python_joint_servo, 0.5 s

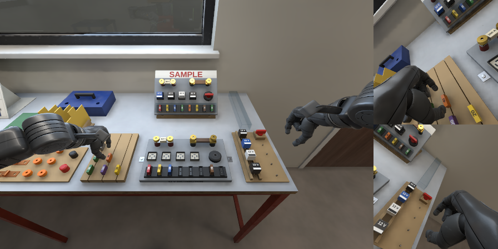R joints 99 80 -84 125 71 -74 49, 426 -326 163, 0 0 -100, 100 -1 0, 20, tips 15 23 124, 15 71 126, 6 44 74, -10 41 66, -22 39 59. L joints 84 73 -86 126 54 -67 60, 439 287 75, 0 0 -100, -100 0 0, 20, tips 15 -22 124, 15 -72 125, 6 -43 74, -10 -41 66, -22 -39 59. Torso joints 278. Base. Head 0 40. Camera 101 1 514, 73 0 -68, 0 -100 0
right.servo_j([1.727, 1.394, -1.466, 2.187, 1.235, -1.286, 0.849])
right.gripper.move(0.020)
right.move_thumb(0.015, 0.023, 0.124)
right.move_index(0.015, 0.071, 0.126)
right.move_middle(0.006, 0.044, 0.074)
right.move_ring(-0.010, 0.041, 0.066)
right.move_little(-0.022, 0.039, 0.059)
left.servo_j([1.473, 1.280, -1.500, 2.203, 0.947, -1.169, 1.045])
left.gripper.move(0.020)
left.move_thumb(0.015, -0.022, 0.124)
left.move_index(0.015, -0.072, 0.125)
left.move_middle(0.006, -0.043, 0.074)
left.move_ring(-0.010, -0.041, 0.066)
left.move_little(-0.022, -0.039, 0.059)
torso.move(0.278)
base.move(0.000, 0.000, 0.000)
head.move(0.000, 0.697)

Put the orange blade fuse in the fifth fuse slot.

right.servo_j([1.732, 1.393, -1.463, 2.188, 1.239, -1.291, 0.849])
right.move_thumb(0.014, 0.022, 0.124)
right.move_index(0.016, 0.071, 0.126)
right.move_ring(-0.010, 0.041, 0.067)
right.move_little(-0.021, 0.039, 0.059)
left.servo_j([1.516, 1.288, -1.595, 2.191, 0.917, -1.118, 1.061])
left.move_ring(-0.010, -0.040, 0.065)
left.move_little(-0.021, -0.039, 0.059)
torso.move(0.277)
